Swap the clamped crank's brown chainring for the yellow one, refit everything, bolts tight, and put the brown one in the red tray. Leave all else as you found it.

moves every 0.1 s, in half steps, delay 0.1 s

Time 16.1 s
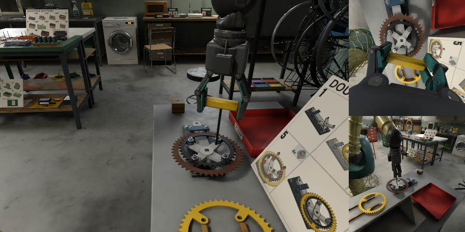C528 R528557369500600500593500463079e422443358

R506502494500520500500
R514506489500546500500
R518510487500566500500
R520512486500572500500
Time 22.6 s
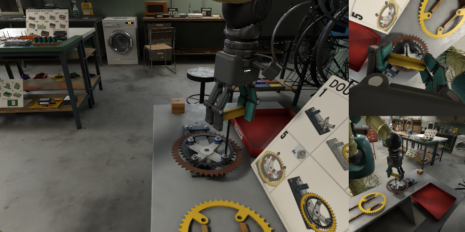C528 R532561364499600501421500438079e438441324

R501500499500406497500e497500506
R501500499500424497500e497500506
R501500501500446497500e499500504
R500500503500472497500
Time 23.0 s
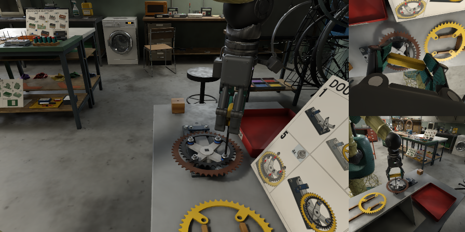C528 R532561363499600501474500403079e438441324

hold
hold
R501500501501512499500
R501500501501522499500
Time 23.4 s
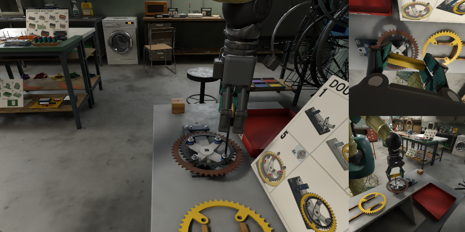C528 R532561364499600500480500402079e438441325

R500496503500516497500
R500490503
R501484501
R500484500501508499500
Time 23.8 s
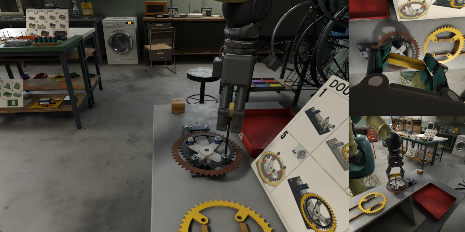C528 R532561364500600499472499404079e437440327

R497490503500538500500e482498544
R497498509500570500500e474502584
R496500516499592501500e468508604
R497500514499602501500e468516612
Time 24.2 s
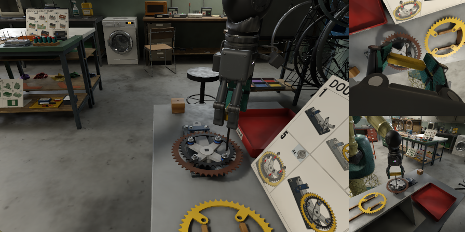C528 R532559365500600500439500421079e431441341

R499498513500604500500e468522615
R497498514500604500500e470528611
R497498514500604500500e474534609
R499500516499604499500e477540606
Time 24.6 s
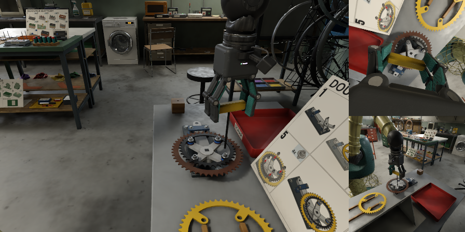C528 R532559368500600500401500489079e425447366

R500500514499604499500e481544602
R499500513500604500500e484550596
R497498511500606500500e487552591
R499498510500606500500e489556585
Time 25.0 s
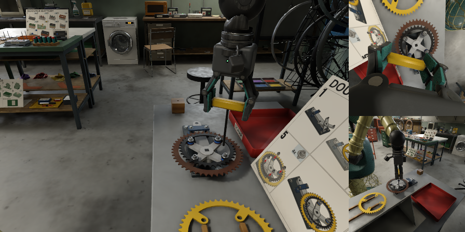C528 R532559371500600500423500564079e421457387

R500500511500604500500e494558581
R499502510500604500500e495558574
R499500510500598500500e496554564
R497498509500590500500e497534537
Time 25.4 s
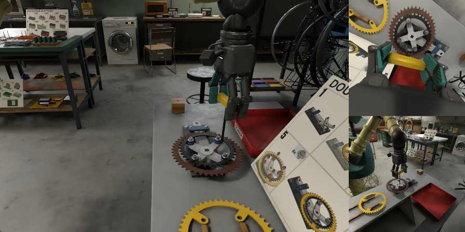C528 R532559373500600500492500600079e419469404

R497498506500588500500e499498499
R497498506500588500500e500480480
R497498506500588500500e498484482
R497500509500588500500e497490489
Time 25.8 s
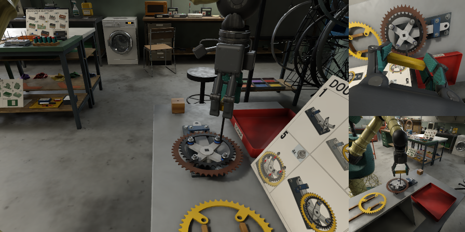C528 R531558375500600500556500583079e418468402

R497500509500588500500e498490490
R497498506501588499500e497488489
R497500506501588499500e497486483
R496500507500588500500e497482477
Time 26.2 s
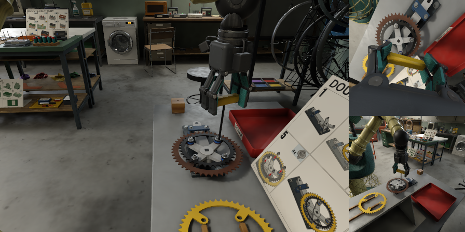C528 R531558377500600500596500529079e418466400

R494498509501588501500e497484480
R494496509500588500500e496488487
R494500511500588500500e494492492
R494500511500588500500e494494494
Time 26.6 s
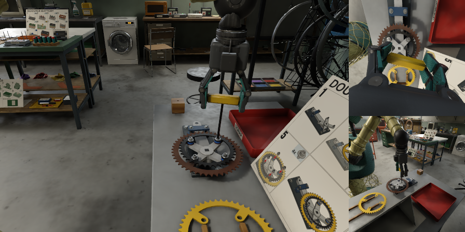C528 R530558379500600500593500463079e417463397

R494502509500580500500e496492493
R496504507500568500500e498490487
R497504506500546500500e500490486
R500502503500520500500
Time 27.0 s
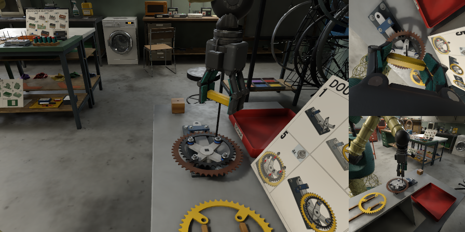C528 R529559380500600500563500422079e417462396

R499498501
R499498501
hold
R499500499500502500500
